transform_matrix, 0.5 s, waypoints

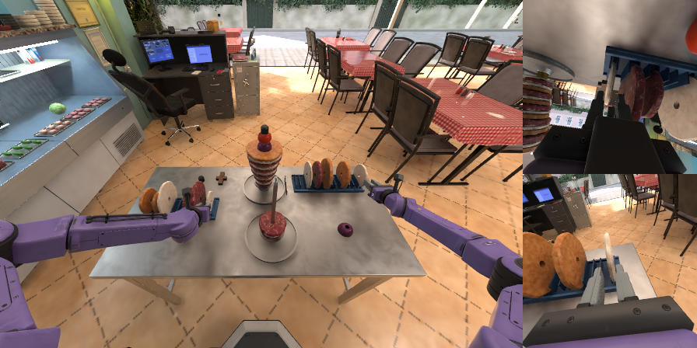R 693 -515 103, 93 1 -37, 1 -100 0, 23. L 550 236 112, 77 1 -64, -1 100 0, 23. Base. Head 0 45. Camera 132 0 718, 71 0 -70, 0 -100 0
right matrix: 0.373 0.014 0.928 0.693 0.005 -1.000 0.013 -0.515 0.928 0.000 -0.373 0.103; gripper: 0.023
left matrix: -0.644 -0.013 0.765 0.550 -0.011 1.000 0.008 0.236 -0.765 -0.003 -0.644 0.112; gripper: 0.023
base: 0.000 0.000 0.000
head: 0.002 0.781

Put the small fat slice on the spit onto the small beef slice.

right matrix: 0.373 0.013 0.928 0.693 0.007 -1.000 0.011 -0.515 0.928 0.002 -0.373 0.102
left matrix: -0.637 -0.009 0.771 0.554 -0.006 1.000 0.007 0.236 -0.771 0.000 -0.637 0.108; gripper: 0.026
